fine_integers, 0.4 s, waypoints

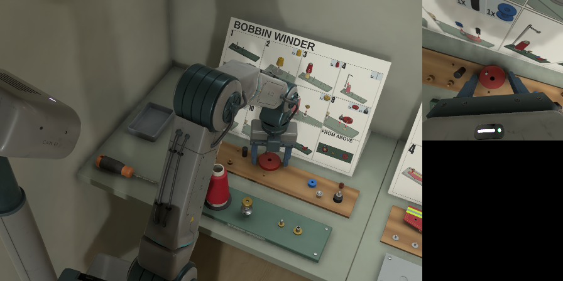R 513 -113 21, 0 0 -100, 23 -97 0, 70. Base. Camera -419 -249 1046, 66 21 -72, 31 -95 1
51272,-11271,2120,-31161,-3659,-56,6997,0,0,0

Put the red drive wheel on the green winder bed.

51280,-11259,2214,-31241,-3668,1,4897,8,0,-1
